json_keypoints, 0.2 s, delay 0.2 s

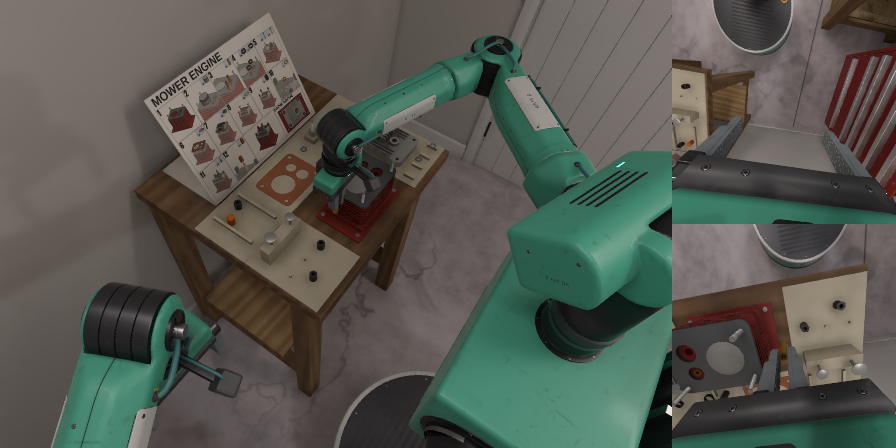R 504 -184 139, 0 1 -100, -1 100 1, 11. L 420 299 329, 0 0 -100, 0 100 0, 110. Base. Camera 181 337 971, 29 -47 -83, -82 -57 4
{"right": {"points": [504.4, -184.5, 259.3, 504.3, -199.2, 139.2, 504.1, -168.5, 139.4]}, "left": {"points": [420.2, 298.9, 449.1, 419.9, 363.8, 329.0, 420.0, 233.8, 329.1]}, "base": [0.0, 0.0, 0.000]}

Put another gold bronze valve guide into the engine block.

{"right": {"points": [494.6, -292.2, 275.5, 494.0, -302.1, 155.5, 493.9, -282.1, 155.6]}, "left": {"points": [419.8, 298.0, 449.4, 419.7, 363.1, 329.5, 419.8, 233.1, 329.3]}, "base": [0.1, 0.0, 0.000]}
